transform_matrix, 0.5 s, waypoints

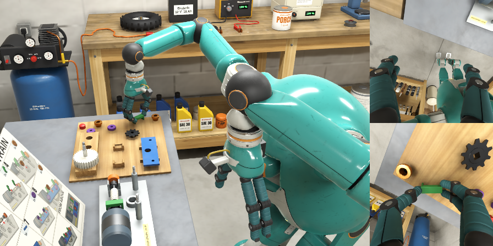R 359 -468 34, -1 0 -100, 92 39 -1, 36, tips 0 -27 145, 12 25 146, -12 27 147. L 394 266 228, 0 0 -100, 0 -100 0, 126, tips 0 75 145, 12 -74 147, -12 -74 147. Base. Camera 716 741 742, -35 -79 -51, -91 41 -1
right matrix: -0.395 0.919 -0.009 0.359 0.919 0.395 0.000 -0.468 0.003 -0.008 -1.000 0.034; gripper: 0.036; thumb: 0.000 -0.027 0.145; index: 0.012 0.025 0.146; middle: -0.012 0.027 0.147
left matrix: 1.000 0.001 0.000 0.394 0.001 -1.000 0.000 0.266 0.000 0.000 -1.000 0.228; gripper: 0.126; thumb: 0.000 0.075 0.145; index: 0.012 -0.074 0.147; middle: -0.012 -0.074 0.147
base: 0.000 0.000 0.000

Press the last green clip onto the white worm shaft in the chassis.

right matrix: -0.355 0.935 -0.005 0.375 0.935 0.355 0.001 -0.438 0.003 -0.004 -1.000 0.079; gripper: 0.021; thumb: 0.000 -0.012 0.140; index: 0.012 0.015 0.143; middle: -0.012 0.013 0.143
